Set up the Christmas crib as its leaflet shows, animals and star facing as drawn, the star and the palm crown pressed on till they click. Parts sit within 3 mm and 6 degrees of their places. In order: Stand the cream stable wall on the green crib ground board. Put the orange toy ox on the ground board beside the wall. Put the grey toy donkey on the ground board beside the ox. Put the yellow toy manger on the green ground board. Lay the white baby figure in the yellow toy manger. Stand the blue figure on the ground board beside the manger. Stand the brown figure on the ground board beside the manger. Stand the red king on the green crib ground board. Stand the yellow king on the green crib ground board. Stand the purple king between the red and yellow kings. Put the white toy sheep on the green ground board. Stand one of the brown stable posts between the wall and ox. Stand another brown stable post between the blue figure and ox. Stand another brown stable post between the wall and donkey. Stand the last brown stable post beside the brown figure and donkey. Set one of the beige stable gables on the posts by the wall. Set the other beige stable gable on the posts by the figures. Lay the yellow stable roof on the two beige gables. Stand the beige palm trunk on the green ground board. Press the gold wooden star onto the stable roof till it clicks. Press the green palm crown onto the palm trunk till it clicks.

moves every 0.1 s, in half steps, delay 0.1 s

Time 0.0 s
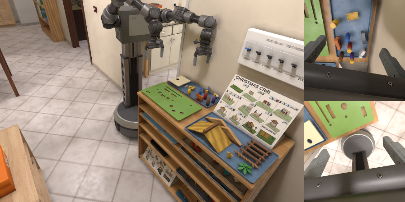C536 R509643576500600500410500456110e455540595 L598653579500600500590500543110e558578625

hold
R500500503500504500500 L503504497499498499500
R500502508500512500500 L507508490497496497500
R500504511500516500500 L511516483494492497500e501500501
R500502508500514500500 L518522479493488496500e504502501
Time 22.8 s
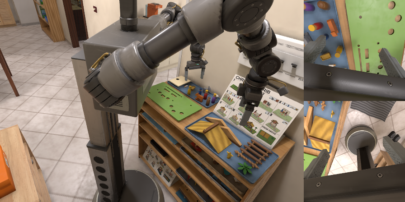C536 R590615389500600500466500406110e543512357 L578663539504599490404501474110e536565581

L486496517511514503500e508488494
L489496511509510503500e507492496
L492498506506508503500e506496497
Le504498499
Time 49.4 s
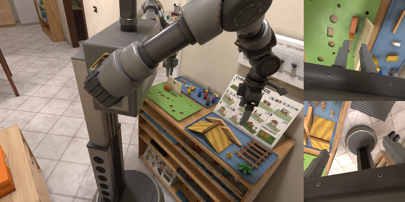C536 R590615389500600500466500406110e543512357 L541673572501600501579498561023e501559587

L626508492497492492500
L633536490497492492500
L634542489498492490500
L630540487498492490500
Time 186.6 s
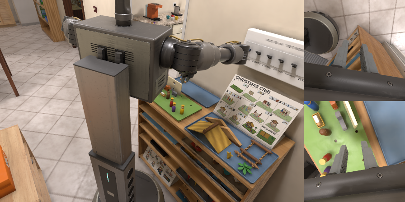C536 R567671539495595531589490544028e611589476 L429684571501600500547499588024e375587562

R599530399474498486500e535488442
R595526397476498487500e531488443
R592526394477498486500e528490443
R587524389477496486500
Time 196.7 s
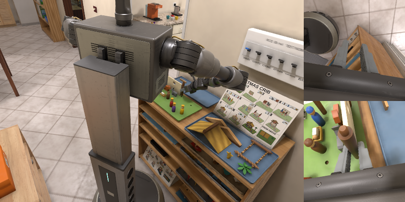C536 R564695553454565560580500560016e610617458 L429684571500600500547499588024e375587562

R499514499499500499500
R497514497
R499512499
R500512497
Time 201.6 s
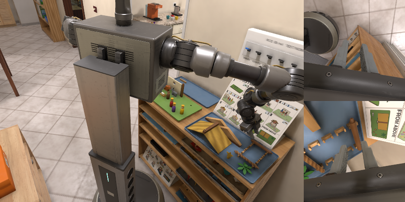C536 R653692433553585495573458554028e625583394 L429684570500600500547499588024e375587562

R532530484496502493500
R518526501
R506514508
hold
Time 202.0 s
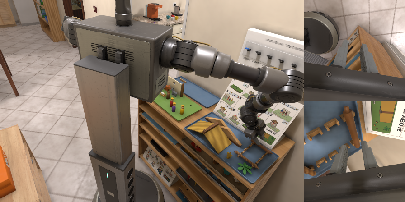C536 R659697430556582492572456554028e625586397 L429684571500600500547499588024e375587562

hold
R499500499
hold
hold
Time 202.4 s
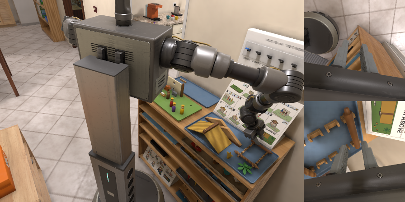C536 R659698430556582492572456554028e625587397 L429684570500600500547499588024e375587562

R507514507
R514530511e506518534
R520546514e506530545
R521550515
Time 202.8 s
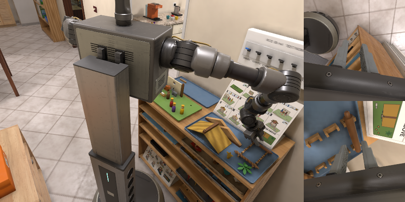C536 R661702432556582492572456554028e626589400 L429684570500600500547499588024e375587562

R516544510
R511528508
R504512504
hold
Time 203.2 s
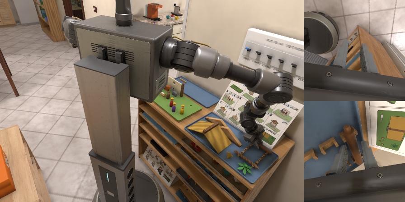C536 R664709434556582492572456554028e626595407 L429684571500600500547499588024e375587562

hold
R500500500500500500472
hold
hold
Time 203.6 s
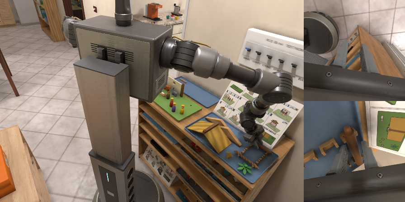C536 R664709434556582492572456554024e626595408 L429684571500600500547499588024e375587562

hold
hold
hold
hold
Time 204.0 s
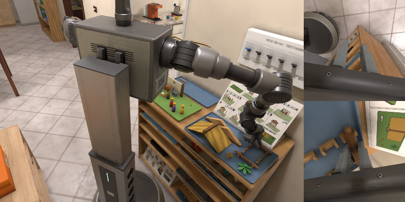C536 R664709434556582492572456554016e626595408 L429684571500600500547499588024e375587562

hold
R501484499
R500464500
R494430509501500504500
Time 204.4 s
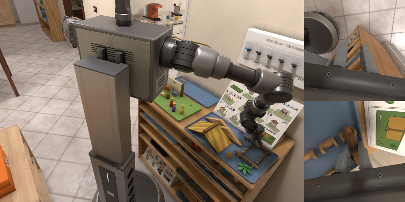C536 R664709434556582492572456554016e626594407 L429684571500600500547499588024e375587562

R480410523504498507500
R455412549511496514500
R427430574519492521500
R406456593524490529500
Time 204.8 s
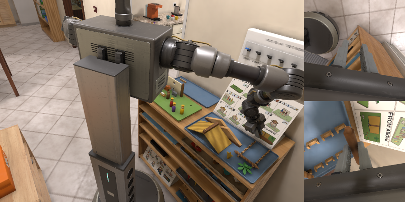C536 R658691440551586498574458553016e626585399 L429684570500600500547499588024e376587562

R398474601526488534500
R393482603526486534500
R393480603526486534500
R391480600527488535500e507496521
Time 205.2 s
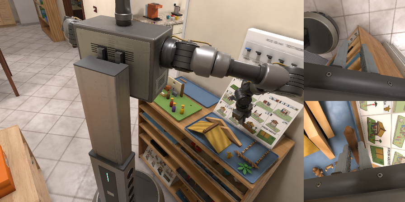C536 R637686459530594516577466554016e626583398 L429684571500600500547499588024e375587562

R392482599527488535500
R391482603527486535500
R389484601527486535500
R389484601527488535500
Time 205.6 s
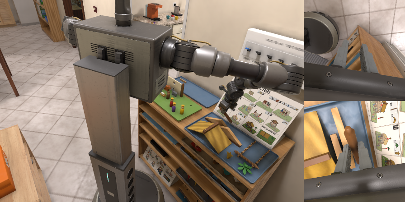C536 R615682479505594534580476555016e627583403 L429684570500600500547499588024e375587562

R392484599527488535500
R391484603527486535500
R391484603527486535500
R393484606527488535500e499536566
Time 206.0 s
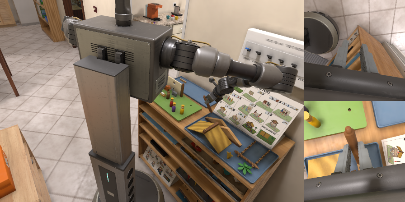C536 R593679498480585549579485559016e628588412 L429684570500600500547499588024e375587562

R396484603527488535500
R396486600529488534500
R393490597527488535500
R396490594526488534500
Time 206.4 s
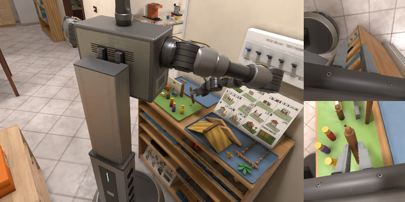C536 R571676518457567560577493564016e627597425 L429684571500600500547499588024e375587562

R399490594526488534500e470564577
R407510583524490529500e461568574
R421534569520490525500
R451556541513494515500
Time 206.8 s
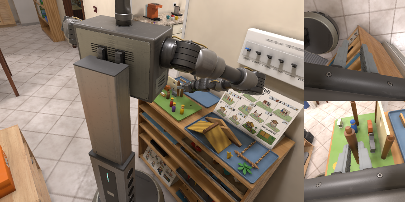C536 R551676535439546564572499569016e620610440 L429684571500600500547499588024e375587562

R480564517
R496554501
R500536497
R500516497
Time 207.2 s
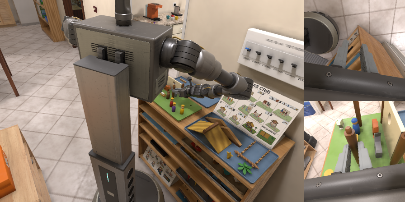C536 R547687538435540565571500571016e613621446 L429684571500600500547499588024e375587562

hold
hold
hold
R500500500
